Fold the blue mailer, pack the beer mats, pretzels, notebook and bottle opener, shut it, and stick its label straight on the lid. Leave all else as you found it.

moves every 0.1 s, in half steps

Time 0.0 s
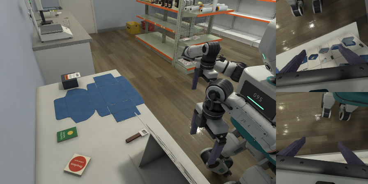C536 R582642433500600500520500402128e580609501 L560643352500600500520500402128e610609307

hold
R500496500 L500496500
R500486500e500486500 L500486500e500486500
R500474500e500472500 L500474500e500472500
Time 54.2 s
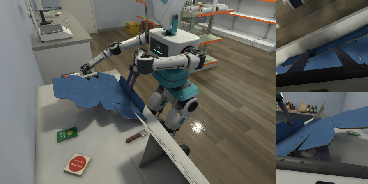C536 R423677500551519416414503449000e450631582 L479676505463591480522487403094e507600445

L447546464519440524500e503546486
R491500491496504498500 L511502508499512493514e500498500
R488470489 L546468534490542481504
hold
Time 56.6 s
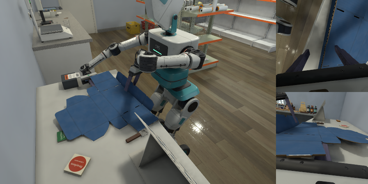C536 R422677499551519416414503449000e450631582 L482675500464592487453470417099e511593437

R500500500 L506498494493522496500
L505498496493524496500
L503498495494524494500
L503498495494522494500
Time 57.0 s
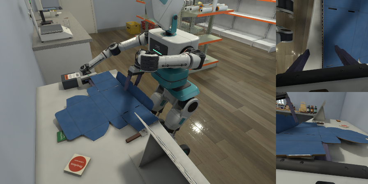C536 R422677499551519416414503449000e450631582 L483674499465593489438468429099e512592434

L502500496495520497500
L502500496495516497500
L502500496496512498500
L501500498498506499500
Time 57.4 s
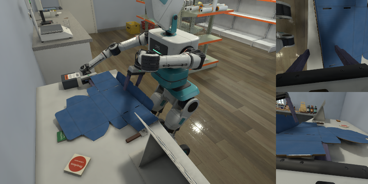C536 R422677499551519416414503449000e450631582 L483674499466593490429467437099e513591433

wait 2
L500500500500500500460
L500500500500500500460
L500500500500500500460
hold
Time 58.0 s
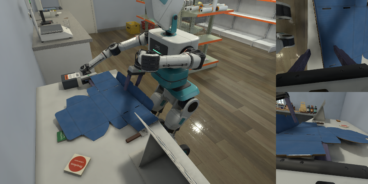C536 R422677499551519416414503449000e450631582 L483674499466593490429467437080e513591433

L500500500500500500460
L500500500500500500460
L500500500500500500460
L500500500500500500460
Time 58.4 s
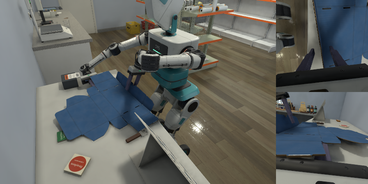C536 R422677499551519416414503449000e450631582 L483674499466593490429467437049e513591433

hold
L500500500500500500462
hold
hold
hold
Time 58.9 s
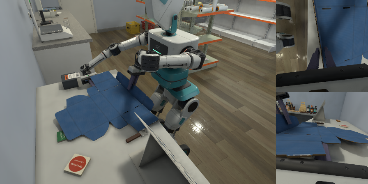C536 R422677499551519416414503449000e450631582 L483674499466593490429467437019e513591433

hold
hold
hold
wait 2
L502494501
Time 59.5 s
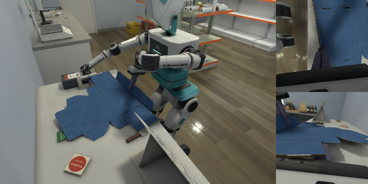C536 R422677499551519416414503449000e450631582 L483674499466593490429467438002e513591433

L502488501
L502482501
L502478501
L501476498
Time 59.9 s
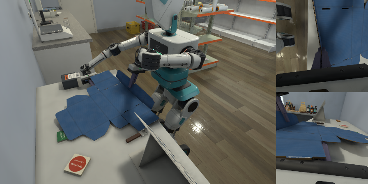C536 R422677499551519416414503449000e450631582 L484670499466593490429467437002e514589433

L501476498
L503474499
L504474502
L503476504
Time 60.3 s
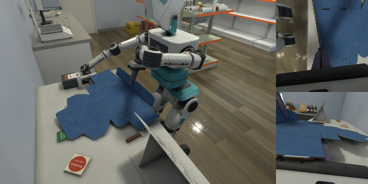C536 R422677499551519416414503449000e450631582 L485664499466593490429467437002e515586432

L503478504
L504478502e504482500
L504478502e505480498
L507478504501504498500
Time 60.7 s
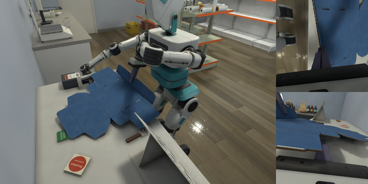C536 R422677499551519416414503449000e450631582 L485659499466594490429468438002e516582432

R502502501 L509476505502508496500
R502502501 L512476504504508497500
R502504501499502502500 L514476503504508497500
R500504500 L513476505502508496500
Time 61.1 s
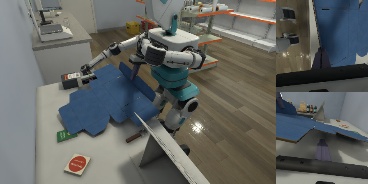C536 R423678499550519416414503449000e451631583 L488654500468595495424471442002e518581430

R499504502 L513478505502508496500
R500504500497502501500 L515480506502508496500
R502506501 L514482508504508497500
L512488507502508496500
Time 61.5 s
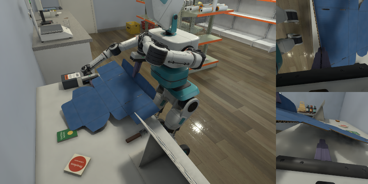C536 R423679500549518415413502450000e451632584 L491650502470596498420474446002e520579428

R501504503 L509494505502506496500
R501504503499502502500 L505500507501504498500
L503502511
R500502500 L500506516497502501500
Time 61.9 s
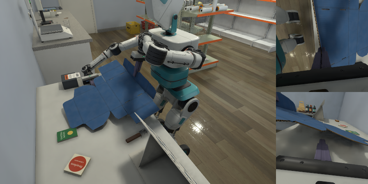C536 R423680500548518414413501451000e451632585 L493650503472596499418475448002e519579429

R503504499497502501500 L498510517
R502504501 L491512520497504501500
R501504503 L489514524
R502504501500502500500 L489518524500502500500
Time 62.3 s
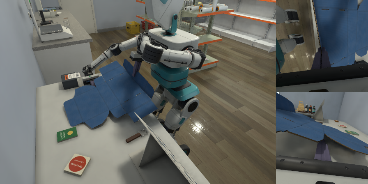C536 R423680500547517413412500452000e451633586 L491653508472596498417474450002e516580435

R502504501 L490518522500502500500
L493514517
R500502500499500502500 L496510512499502502500
R502502501 L497504505
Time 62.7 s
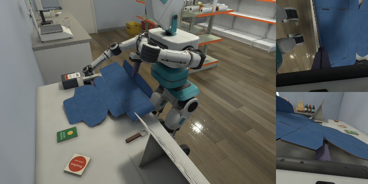C536 R423681500546517413412499453000e452633587 L489656512471596497417474451002e513581439

hold
L500500500
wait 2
L499506502498500499500
L499512502
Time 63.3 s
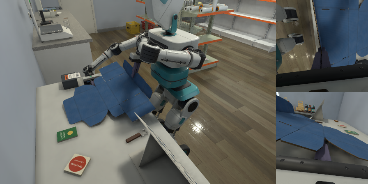C536 R423681500546517413412499453000e452633587 L489656512472596497417474451002e513582439

L499518502497500501500
L501524503
L501530503497500501500
L502532501497500501500
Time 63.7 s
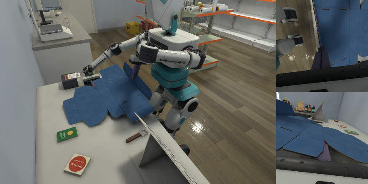C536 R423681500546517413412499453000e452633587 L489662512471596495417472452002e511584442

L502532501496500500500
L503532499496500500500e492504519
L503532499496498500500
L503532499496498500500
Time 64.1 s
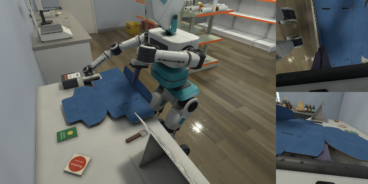C536 R423681500546517413412499453000e452633587 L490669512470595492417470453002e509586445

L500532500496500500500
L499532502496500500500
L501530503496500500500
L502526501496500500500
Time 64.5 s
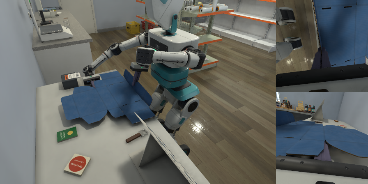C536 R423681500546517413412499453000e452633587 L489676513469595490417468453002e507589448

L502522501
L500516500497500501500
L500508500
L500502500499502497500
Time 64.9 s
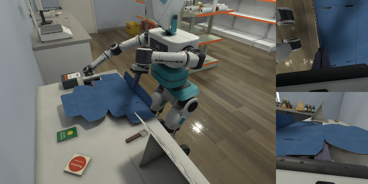C536 R423681500546517413412499453000e452633587 L489680513469594488418467454002e506591450

hold
hold
L502500501499500502540
L502500501499500502540
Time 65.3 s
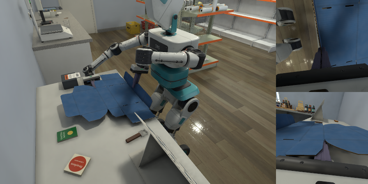C536 R423681500546517413412499453000e452633587 L489680513469594488418467454002e506591450

L500500500500500500540
L498500499500500500540
L500500500500500500540
L500500500500500500525
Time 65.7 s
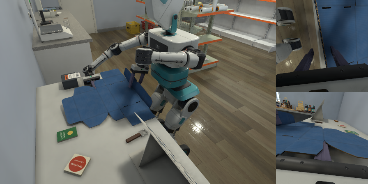C536 R423681500546517413412499453000e452633587 L489680513469594488418467454076e506591450

hold
hold
hold
hold
L504488500500500500505
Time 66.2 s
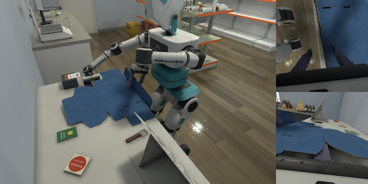C536 R423681500546517413412499453000e452633587 L489680513469594488418467454080e506591450

L506476501
L509464505
L510452507
L512444504
